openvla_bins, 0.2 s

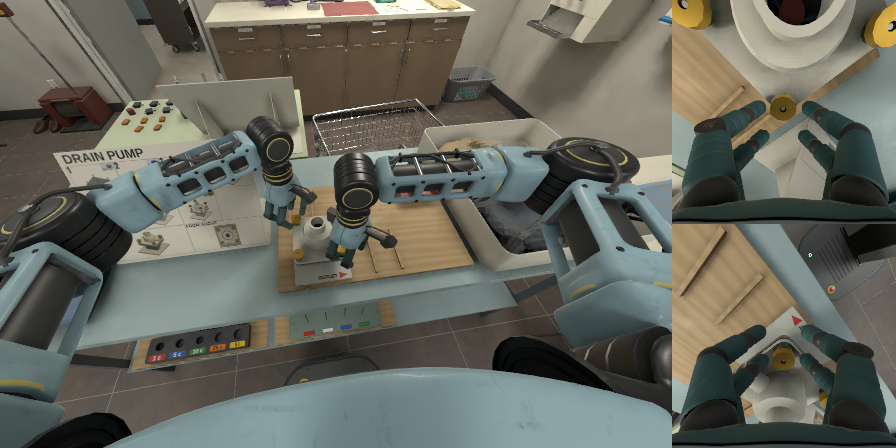R 30 63 523, 0 57 82, -53 70 -49, 35, tips 19 -26 131, 19 25 131, -19 26 131, -19 -26 131. L -120 -23 587, 0 58 81, -53 69 -49, 37, tips 19 26 131, 19 -27 131, -19 -25 131, -19 25 130. Base. Head -9 54. Camera 582, 0 -58 -82

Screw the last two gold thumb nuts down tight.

128 124 123 128 128 128 82 128 128 128 128 128 128 128 128 128 128 128 128 128 122 119 128 129 129 82 128 128 128 128 128 128 128 128 128 128 128 128 128 128 128 128 128
